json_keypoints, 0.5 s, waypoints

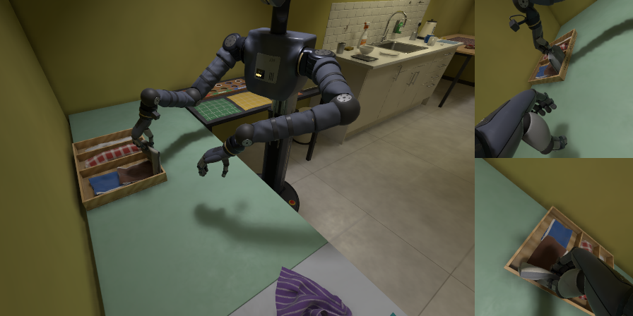R 634 -251 137, -25 8 -97, 90 -35 -26, 0, tips 15 41 124, 22 55 126, 4 55 126, -12 72 122, -28 80 109. L 583 92 145, 8 -3 -100, -40 92 -6, 56, tips 15 -12 125, 21 -82 125, 4 -83 126, -13 -83 122, -27 -85 109. Base. Camera 1058 568 732, -63 -48 -61, -62 78 2
{"right": {"points": [663.7, -260.7, 253.0, 625.1, -247.6, 139.7, 643.1, -254.7, 134.6], "thumb": [15.4, 40.7, 124.0], "index": [21.9, 55.5, 125.5], "middle": [4.1, 55.4, 125.7], "ring": [-12.3, 71.9, 121.8], "little": [-27.5, 79.6, 109.5]}, "left": {"points": [573.3, 96.4, 265.0, 567.6, 126.9, 143.1, 597.5, 57.8, 147.7], "thumb": [15.4, -11.8, 124.6], "index": [20.8, -82.2, 125.2], "middle": [4.1, -82.5, 125.6], "ring": [-12.8, -82.5, 121.7], "little": [-27.4, -84.7, 108.8]}, "base": [0.0, 0.0, 0.000]}

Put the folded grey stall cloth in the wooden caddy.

{"right": {"points": [753.5, -292.8, 212.1, 696.8, -273.0, 107.7, 713.8, -279.3, 99.2], "thumb": [18.1, 62.4, 114.7], "index": [20.2, 43.1, 120.6], "middle": [4.3, 49.1, 122.6], "ring": [-12.3, 71.6, 122.1], "little": [-27.4, 79.8, 109.5]}, "left": {"points": [573.2, 96.4, 265.1, 567.5, 126.8, 143.2, 597.4, 57.8, 147.8], "thumb": [15.5, -11.7, 124.6], "index": [20.8, -82.4, 125.2], "middle": [4.1, -81.9, 125.7], "ring": [-12.8, -82.7, 121.7], "little": [-27.4, -84.9, 108.8]}, "base": [0.1, 0.0, 0.000]}
